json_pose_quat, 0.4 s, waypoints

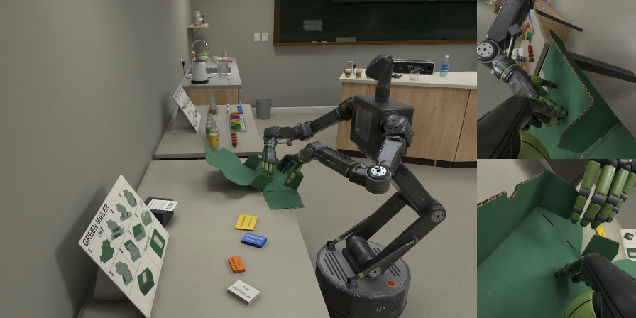R 547 -55 815, 23 1 -97, 5 100 3, 96, tips 15 -11 122, 21 97 127, 4 106 125, -12 107 122, -27 103 103. L 494 101 880, 53 -4 -85, -1 100 -5, 88, tips 15 5 124, 21 -99 126, 4 -98 125, -13 -99 122, -27 -97 106. Base. Camera 895 1636 1610, -11 -92 -38, -99 12 -1
{"right": {"position": [0.547, -0.055, 0.815], "rotation": [0.114, 0.029, 0.993, 0.010], "gripper": 0.096, "thumb": [0.015, -0.011, 0.122], "index": [0.021, 0.097, 0.127], "middle": [0.004, 0.106, 0.125], "ring": [-0.012, 0.107, 0.122], "little": [-0.027, 0.103, 0.103]}, "left": {"position": [0.494, 0.101, 0.880], "rotation": [0.274, -0.012, 0.961, -0.023], "gripper": 0.088, "thumb": [0.015, 0.005, 0.124], "index": [0.021, -0.099, 0.126], "middle": [0.004, -0.098, 0.125], "ring": [-0.013, -0.099, 0.122], "little": [-0.027, -0.097, 0.106]}, "base": [0.000, 0.000, 0.000]}

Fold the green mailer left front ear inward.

{"right": {"position": [0.544, -0.056, 0.795], "rotation": [0.105, 0.023, 0.994, 0.008], "gripper": 0.095, "thumb": [0.019, -0.007, 0.123], "index": [0.026, 0.109, 0.123], "little": [-0.028, 0.104, 0.103]}, "left": {"position": [0.518, 0.102, 0.844], "rotation": [0.281, 0.001, 0.959, -0.020], "index": [0.021, -0.098, 0.125], "ring": [-0.012, -0.099, 0.122], "little": [-0.027, -0.099, 0.106]}}
